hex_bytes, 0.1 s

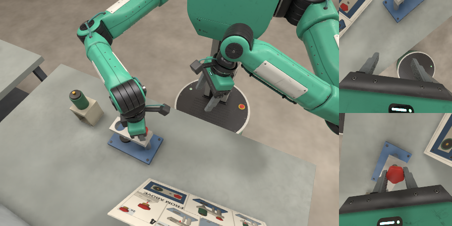R -129 617 301, 0 100 0, 15 0 -99, 38. L 83 534 381, -29 95 -8, -24 0 97, 80. Base. Camera 776, -5 85 52, 100 5 0

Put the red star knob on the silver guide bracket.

7FC7FB832800800800BDA800800800800800800467800800800
